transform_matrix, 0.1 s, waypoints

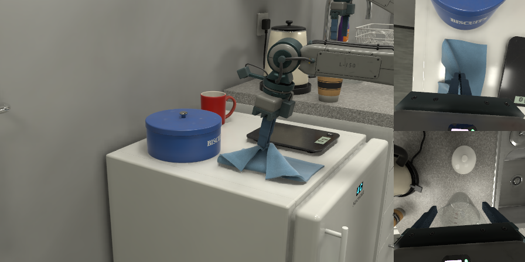R 725 -239 235, 0 0 -100, 0 -100 0, 110. L 614 581 69, 21 1 -98, 3 -100 0, 4. Camera 160 1497 425, 55 -78 -31, -82 -58 -1
right matrix: 1.000 0.000 -0.002 0.725 0.000 -1.000 -0.002 -0.239 -0.002 0.002 -1.000 0.235; gripper: 0.110
left matrix: 0.978 0.034 0.207 0.614 0.033 -0.999 0.007 0.581 0.207 0.000 -0.978 0.069; gripper: 0.004

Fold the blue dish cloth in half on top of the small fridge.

right matrix: 1.000 -0.001 -0.001 0.724 -0.001 -1.000 -0.001 -0.239 -0.001 0.001 -1.000 0.235
left matrix: 0.976 0.039 0.212 0.617 0.039 -0.999 0.006 0.537 0.212 0.002 -0.977 0.042; gripper: 0.006
